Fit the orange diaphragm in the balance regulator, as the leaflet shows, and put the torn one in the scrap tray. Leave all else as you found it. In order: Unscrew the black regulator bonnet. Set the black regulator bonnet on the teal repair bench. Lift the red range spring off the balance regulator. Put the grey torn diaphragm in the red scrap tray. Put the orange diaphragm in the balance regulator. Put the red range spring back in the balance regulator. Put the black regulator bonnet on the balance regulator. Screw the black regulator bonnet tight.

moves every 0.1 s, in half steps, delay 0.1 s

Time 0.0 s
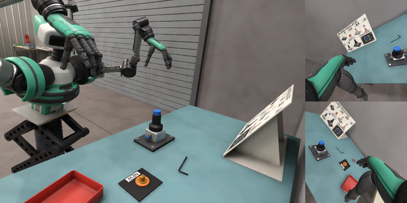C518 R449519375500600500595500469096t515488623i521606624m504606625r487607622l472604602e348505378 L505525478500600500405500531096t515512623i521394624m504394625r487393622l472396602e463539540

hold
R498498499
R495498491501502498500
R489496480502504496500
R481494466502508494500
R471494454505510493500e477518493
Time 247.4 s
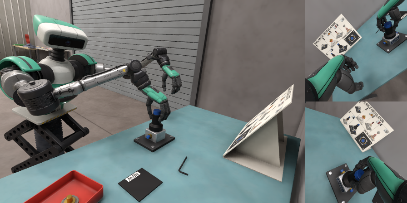C518 R507571422501600501598500479029t514525624i522568625m504570625r487565622l472567609e410547388 L524559487500600500430500572045t515483625i521424626m504424625r488424622l472421609e460548563

R502500501499536502500
R502500501500538500500e518486520
R502500501498538499500t505526491
R502500501499536502500
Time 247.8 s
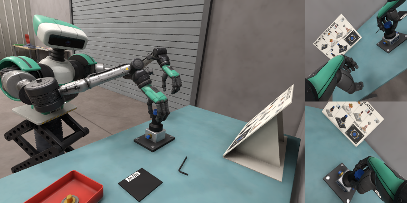C518 R508571422500600501588500453029t514526624i522568625m504570625r487565622l472567609e413545392 L524559487500600500430500572045t515483625i521424626m504424625r488424622l472421609e460548563

R502500501499536502500
R502500501499538502500
R502500501499538502500
R500500500500538500500
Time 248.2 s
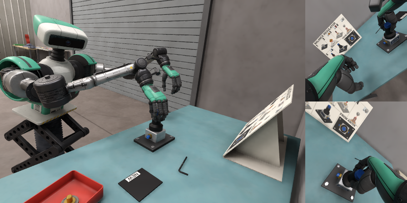C518 R508571422500600500572500431029t515525624i522568625m504570625r487565622l472567609e417543397 L524559487500600500430500572045t515483625i521424626m504424625r488424622l472421609e460548563

R499500502500538500500
R501500503499536502500
R502500501499536502500
R500500500499536502500t506526491
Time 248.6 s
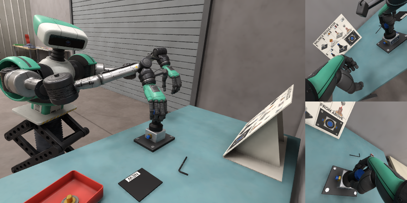C518 R508571422500600500551500414029t515526624i522568625m504570625r487565622l472567609e421542404 L525559487500600500430500572045t515483625i521424626m504424625r488424622l472421609e460548563

R500500500499530502500
R499500502500520500500
R499500502500510500500
hold
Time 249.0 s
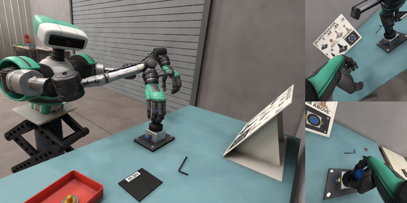C518 R508571422501600500531500405029t516526624i522569625m504570625r487565622l472567609e424542410 L525559487500600500430500572045t515483625i521424626m504424625r488424622l472421609e460548563

hold
Rt503519494i499487496m500493498
Rt501506499i499496499m500498499
R500500500t500499500i500501500m500501500r500501500l500501500
Rt500499500i500501500m500501500r500502500l500502500e500492500
Rt500498500i500502500m500502500r500503500l500503500
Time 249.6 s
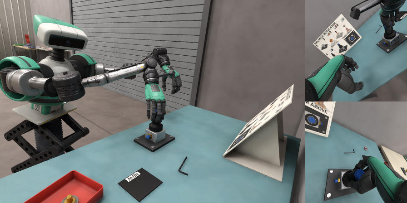C518 R508571422501600500530500405030t516525624i521570625m504571625r487565622l472567609e424542411 L524559487500600500430500572045t515483625i521424626m504424625r488424622l472421609e460548563

Rt500498500i500502500m500502500r500503500l500503500
Rt500493500i500506500m500507500r500508500l500508500
Rt500492500i500507500m500508500r500511500l500512500
Ri500505500m500505500r500510500
